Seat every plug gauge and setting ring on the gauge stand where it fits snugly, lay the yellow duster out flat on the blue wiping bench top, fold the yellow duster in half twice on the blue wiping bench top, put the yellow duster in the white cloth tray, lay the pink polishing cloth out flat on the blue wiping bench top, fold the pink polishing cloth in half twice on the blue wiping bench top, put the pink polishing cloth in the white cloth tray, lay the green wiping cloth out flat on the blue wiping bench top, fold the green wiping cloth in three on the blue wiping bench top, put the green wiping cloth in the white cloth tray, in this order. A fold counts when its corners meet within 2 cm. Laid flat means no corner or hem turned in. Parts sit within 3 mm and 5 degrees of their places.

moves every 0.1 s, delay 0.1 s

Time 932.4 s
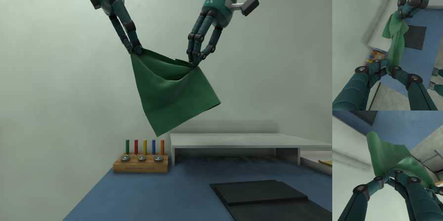C499 R520461328463583541424499435000t500494646i512505647m488505648e597454275 L480459321541581541535528411000t500506646i512495648m488495648e400417247 E500500

hold
hold
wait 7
Rt500512493i500491495m500491495
Rt500497497i500504498m500504498
Rt500485499i500515499m500515499
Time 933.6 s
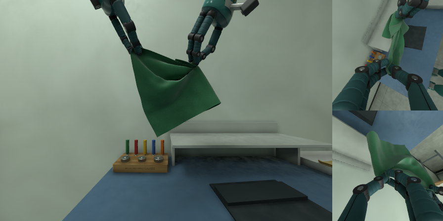C499 R520461328463583541424499435000t500494646i512506647m488506648e597454275 L480459321541581541535528411000t500506646i512495648m488495648e400417247 E500500

Rt500482500i500517500m500518500
Rt500485501i500515501
Rt500493500i500507500m500507500
Rt500498500
hold
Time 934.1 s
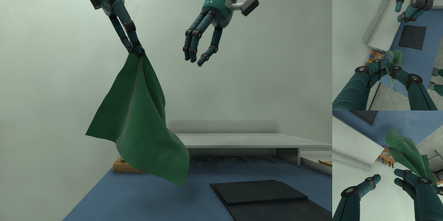C499 R520461328463583541424499435030t500476645i512523646m488523647e597454275 L480459321541581541535528411000t500506646i512495648m488495648e400417247 E500500

hold
hold
hold
hold
R503498500
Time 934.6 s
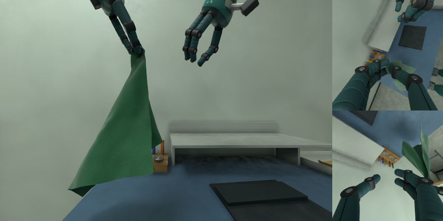C499 R520461328463583541424499435031t500475646i512523646m488523647e597454275 L480459321541581541535528411000t500506646i512495648m488495648e400417247 E500500

R507495500
R515495499502497502500
R523499498504494504500
R528508495506491506500
R528515491507489508500 L501500500
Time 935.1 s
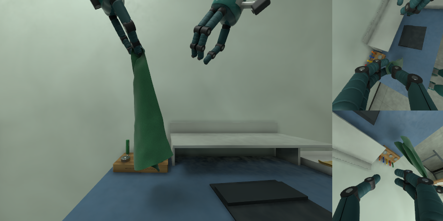C499 R527460328459581542427499432031t500475646i512523646m488523647e603456272 L480459321541581541535528411000t500506646i512495648m488495648e400417247 E500500

R525520490508488509500e540527469
R522522491508488509500
R520522492508488509500
R520522493507488508500
R517516495506491506500
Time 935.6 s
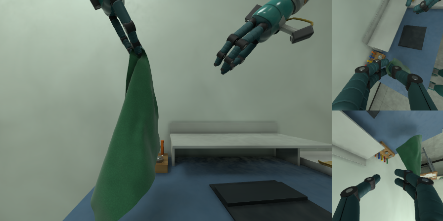C499 R540471323436565542445500416031t500475646i512523646m488523647e625473253 L480459321541581541535528411000t500506646i512495648m488495648e400417247 E500500

R511510496504494504500
R505506497502496502500
hold
hold
R500500500
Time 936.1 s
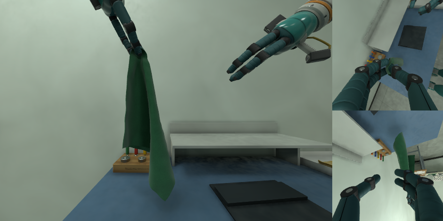C499 R544475321430559539453502412031t500475646i512523646m488523647e628477249 L480459321541581541535528411000t500506646i512495648m488495648e400417247 E500500

hold
hold
hold
hold
hold
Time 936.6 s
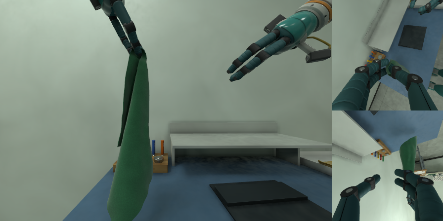C499 R544475321430559539453502412031t500475646i512523646m488523647e628477249 L480459321541581541535528411000t500506646i512495648m488495648e400417247 E500500

hold
hold
hold
hold
hold
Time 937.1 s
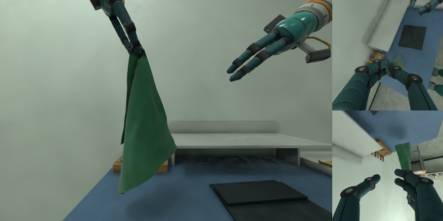C499 R544475321430559539453502412031t500475646i512523646m488523647e628477249 L480459321541581541535528411000t500506646i512495648m488495648e400417247 E500500

hold
hold
hold
hold
hold
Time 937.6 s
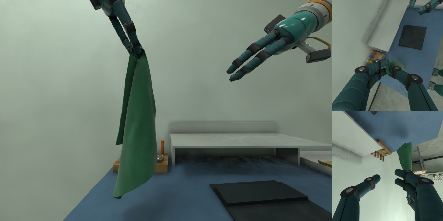C499 R544475321430559539453502412031t500475646i512523646m488523647e628477249 L480459321541581541535528411000t500506646i512495648m488495648e400417247 E500500

hold
hold
hold
hold
hold
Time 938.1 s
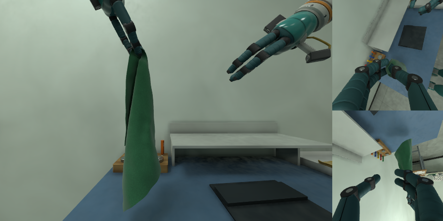C499 R544475321430559539453502412031t500475646i512523646m488523647e628477249 L480459321541581541535528411000t500506646i512495648m488495648e400417247 E500500

hold
hold
hold
hold
hold
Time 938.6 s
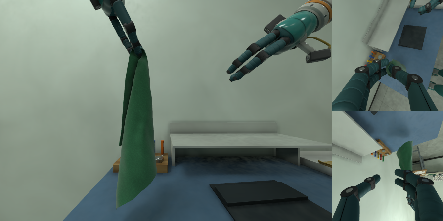C499 R544475321430559539453502412031t500475646i512523646m488523647e628477249 L480459321541581541535528411000t500506646i512495648m488495648e400417247 E500500

hold
hold
hold
hold
hold
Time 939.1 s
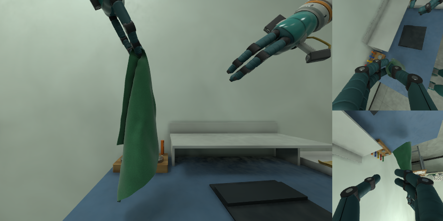C499 R544475321430559539453502412031t500475646i512523646m488523647e628477249 L480459321541581541535528411000t500506646i512495648m488495648e400417247 E500500

hold
hold
hold
hold
hold
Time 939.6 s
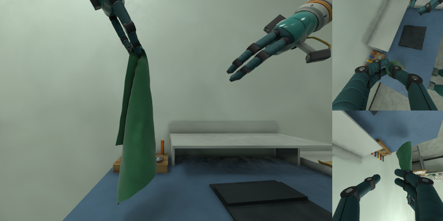C499 R544475321430559539453502412031t500475646i512523646m488523647e628477249 L480459321541581541535528411000t500506646i512495648m488495648e400417247 E500500

hold
hold
hold
hold
hold
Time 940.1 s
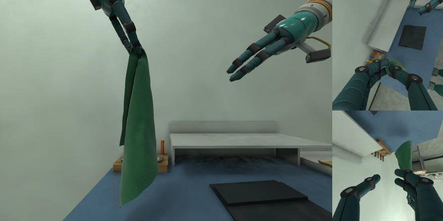C499 R544475321430559539453502412031t500475646i512523646m488523647e628477249 L480459321541581541535528411000t500506646i512495648m488495648e400417247 E500500

hold
hold
hold
hold
hold
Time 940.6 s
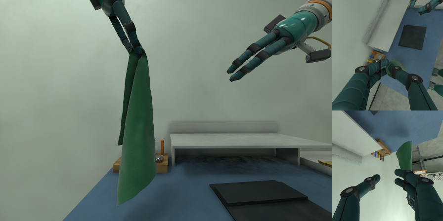C499 R544475321430559539453502412031t500475646i512523646m488523647e628477249 L480459321541581541535528411000t500506646i512495648m488495648e400417247 E500500

hold
hold
hold
hold
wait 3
Le495510508
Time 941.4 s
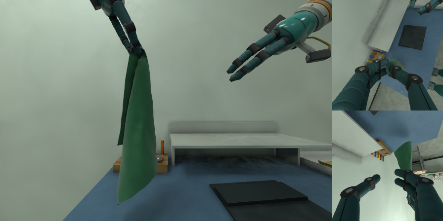C499 R544475321430559539453502412031t500475646i512523646m488523647e628477249 L480459321541581541535528411000t500506646i512495648m488495648e400417247 E500500

Le491517513
Le491518514
Le493516512
Re499501501 Le494517513
L500504501499500500500e495520515
